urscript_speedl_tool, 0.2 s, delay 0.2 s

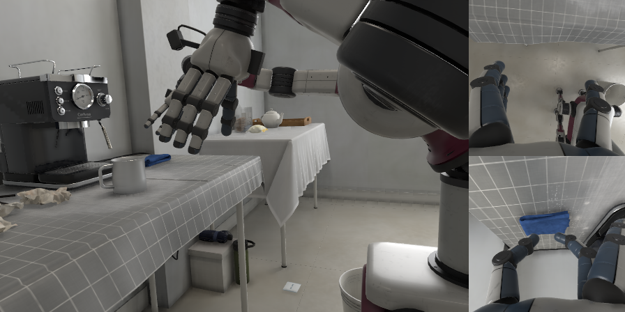R -233 78 1151, -43 89 13, -37 -5 -93, 24, tips 0 -22 145, 23 101 131, 0 20 147, -23 103 129. L -43 38 500, -32 94 13, 39 0 92, 126, tips 0 76 145, 23 -74 147, 0 -74 147, -23 -74 147. Camera 948, -1 16 99, 100 5 0

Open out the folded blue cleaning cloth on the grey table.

speedl(in_tool([-0.032, 0.018, 0.022, 0.01, -0.04, -0.01]), a=5) # right
rq_move(205) # right
set_thumb([0.000, 0.000, 0.000]) # right
set_index([0.000, 0.000, 0.000]) # right
set_middle([0.000, 0.000, 0.000]) # right
set_ring([0.000, 0.000, 0.000]) # right
speedl(in_tool([0.000, 0.000, 0.000, 0.00, 0.00, 0.00]), a=5) # left
rq_move(0) # left
set_thumb([0.000, 0.000, 0.000]) # left
set_index([0.000, 0.000, 0.000]) # left
set_middle([0.000, 0.000, 0.000]) # left
set_ring([0.000, 0.000, 0.000]) # left
